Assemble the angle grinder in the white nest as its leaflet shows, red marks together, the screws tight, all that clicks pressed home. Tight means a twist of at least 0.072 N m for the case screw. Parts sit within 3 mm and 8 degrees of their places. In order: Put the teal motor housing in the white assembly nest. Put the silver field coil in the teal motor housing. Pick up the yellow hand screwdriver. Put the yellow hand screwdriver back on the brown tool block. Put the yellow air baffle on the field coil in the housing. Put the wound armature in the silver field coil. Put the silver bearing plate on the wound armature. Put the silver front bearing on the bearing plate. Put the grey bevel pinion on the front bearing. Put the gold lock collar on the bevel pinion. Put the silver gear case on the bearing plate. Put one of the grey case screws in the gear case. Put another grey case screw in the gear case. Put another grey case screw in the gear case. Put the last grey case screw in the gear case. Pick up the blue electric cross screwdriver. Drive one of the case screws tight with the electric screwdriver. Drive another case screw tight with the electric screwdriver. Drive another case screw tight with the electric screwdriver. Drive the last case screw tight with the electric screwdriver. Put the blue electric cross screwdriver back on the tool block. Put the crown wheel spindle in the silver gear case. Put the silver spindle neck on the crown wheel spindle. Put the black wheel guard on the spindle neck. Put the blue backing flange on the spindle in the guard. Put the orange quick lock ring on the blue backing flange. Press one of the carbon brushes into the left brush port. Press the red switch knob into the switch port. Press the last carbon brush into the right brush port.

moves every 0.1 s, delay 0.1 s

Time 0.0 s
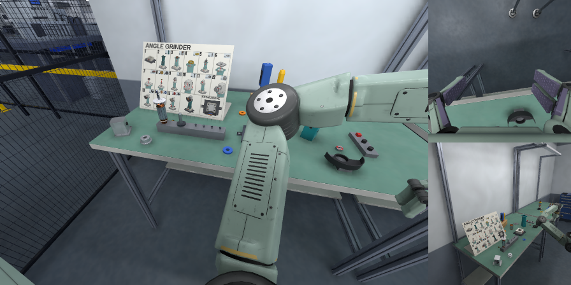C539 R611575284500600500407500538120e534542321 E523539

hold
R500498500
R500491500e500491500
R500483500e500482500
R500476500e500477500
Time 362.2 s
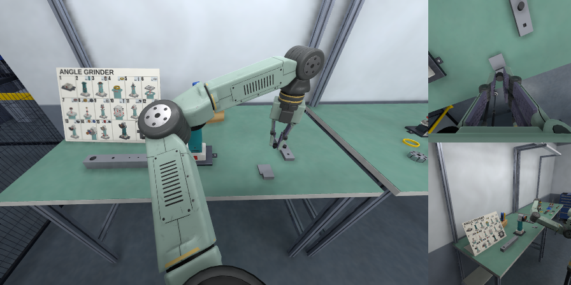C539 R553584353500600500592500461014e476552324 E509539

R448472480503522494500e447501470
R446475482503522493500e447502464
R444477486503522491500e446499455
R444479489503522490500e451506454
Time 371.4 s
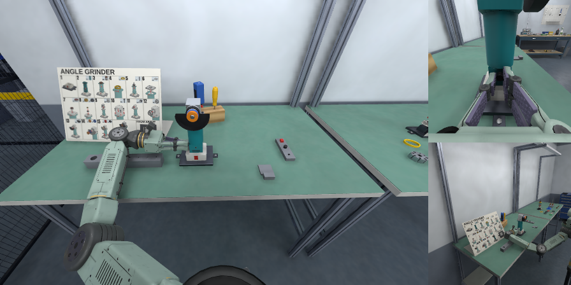C539 R472604373599514506506500400014e431613283 E509539

R512501500
hold
R501500500500500500500
hold
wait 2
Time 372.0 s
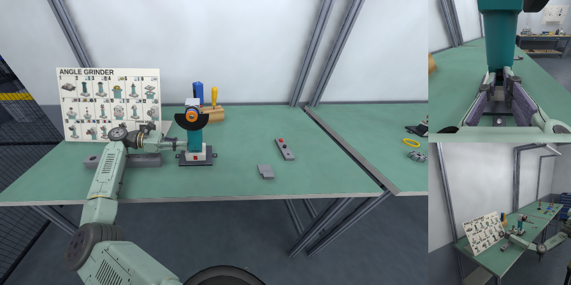C539 R470604373599514506506500400014e431613283 E509539

R500500500 B500500500
hold
hold
R502499500
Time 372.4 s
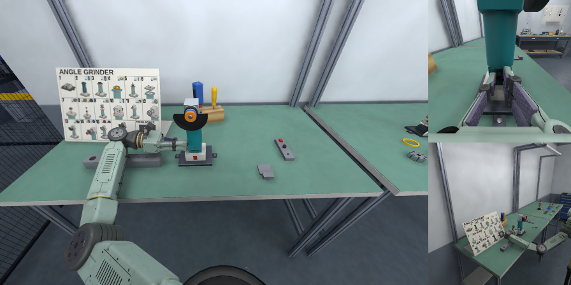C539 R470604373599514506506500400014e431613283 E509539

hold
R502499500500500500518
hold
hold
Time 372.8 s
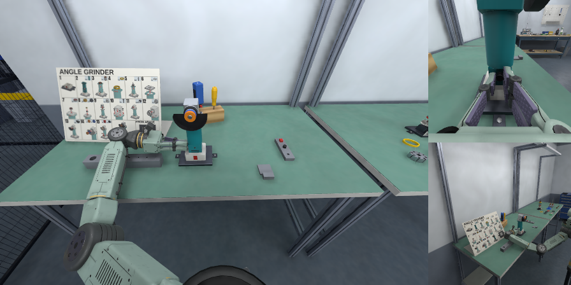C539 R470604373599514506506500400016e431613283 E509539

hold
hold
hold
R498500500
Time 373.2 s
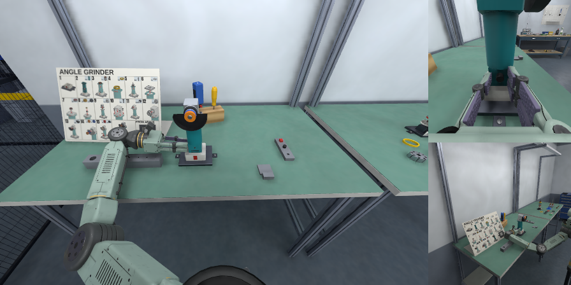C539 R471604373599514506506500400032e431613283 E509539

R493500500500501500500
R488497504498501502500
R484490511496499505500
R486482518493498510500
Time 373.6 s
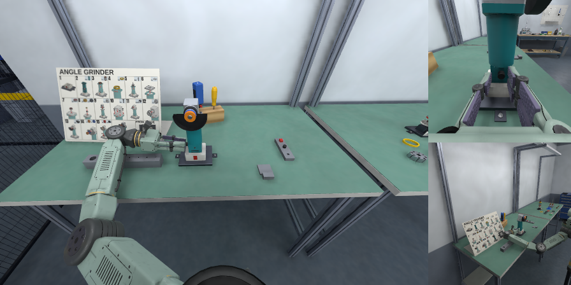C539 R467603374599516505505498400032e431611285 E509539

R492475527489496515500
R504472533487493520500
R517471535486491523500
R530475533486489524500
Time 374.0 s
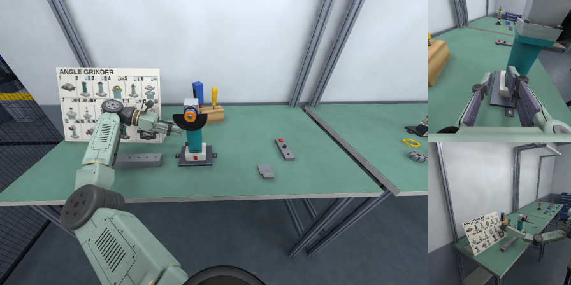C539 R465593386592539507514484402032e433592295 E509539

R540479532486487525500
R547486527488486524500
R553489523490486523500
R557493519491485521500
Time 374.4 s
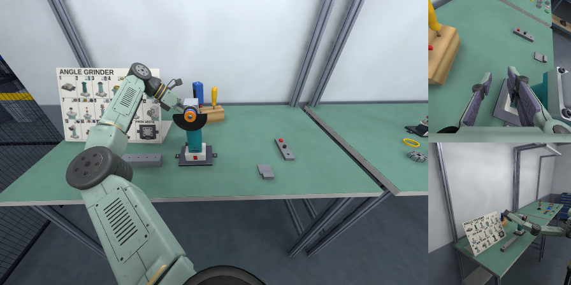C539 R483584399570570510539474412032e441571305 E509539

R559497515492485519500
R561500512493485518500
R559503509494485517500e538469516
R561506506495485516500
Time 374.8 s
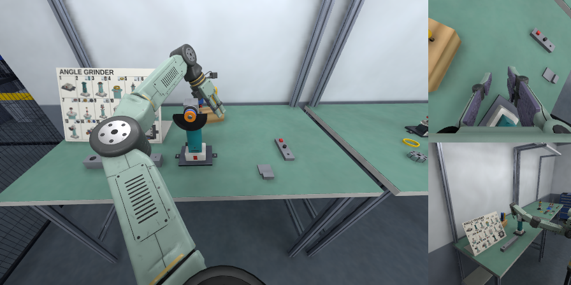C539 R512583406542590513567479428032e459553315 E509539

R561508503495485514500e544486519
R560510500496485512500e545495520
R561512498496484512500
R560514496496484511500
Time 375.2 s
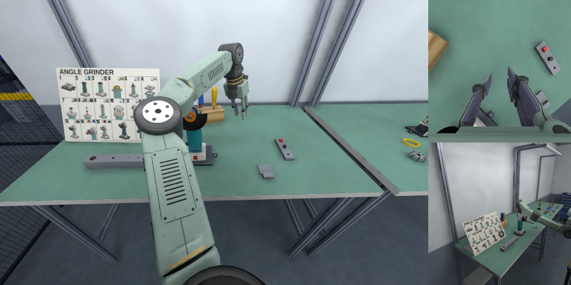C539 R535587407523596513582488444032e474549322 E509539

R560516493496483509500
R558519490495482508500
R554521487495481507500
R551523484495480505500
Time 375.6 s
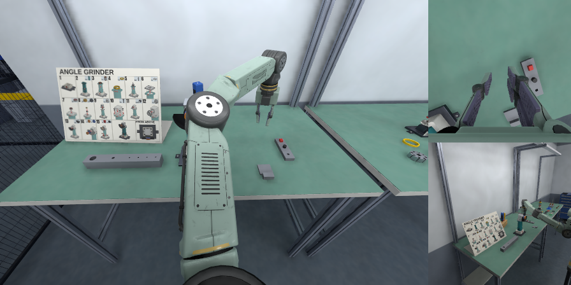C539 R560594404507599509595496469032e498548328 E509539

R545523482494480503500
R537521483495482502500
R528518485496485502500
R518511490497490501500
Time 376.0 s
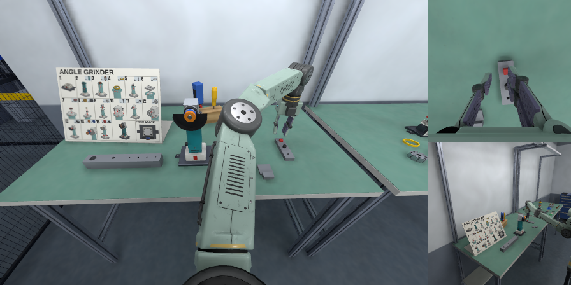C539 R580605396500600501600500499032e519554330 E509539

hold
hold
R499500500
hold
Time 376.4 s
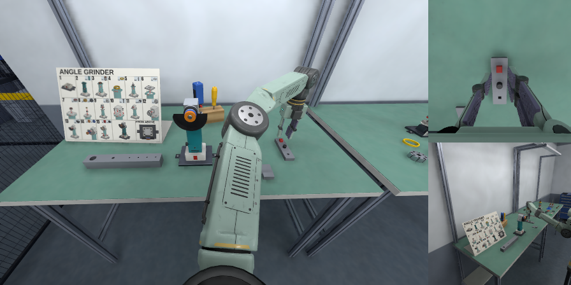C539 R582606395500600500600500503032e521555330 E509539

hold
R500508503500501499500
R499515506500502499500
R499517505500502500500
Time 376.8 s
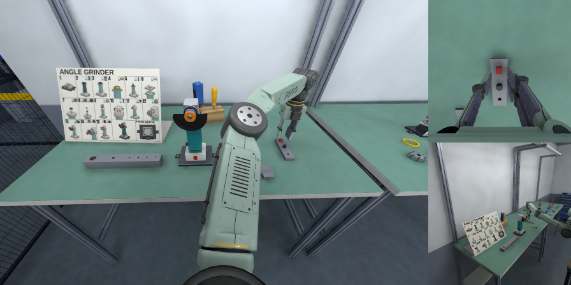C539 R582609396500600500600500502032e520557330 E509539

R500514501
R500509499
R500503500
hold
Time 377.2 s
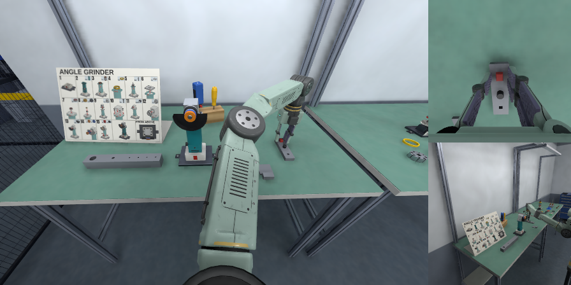C539 R582613397500600500600500501032e520558331 E509539

hold
hold
R500500500500500500468
hold
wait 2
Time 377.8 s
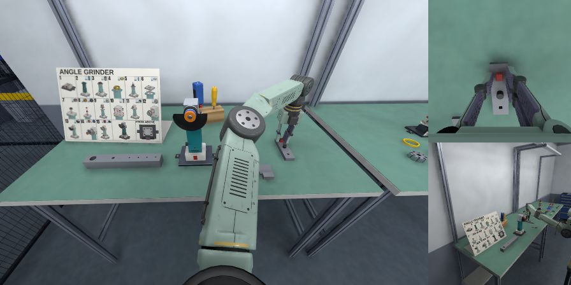C539 R582613397500600500600500501022e520559331 E509539

hold
hold
hold
hold
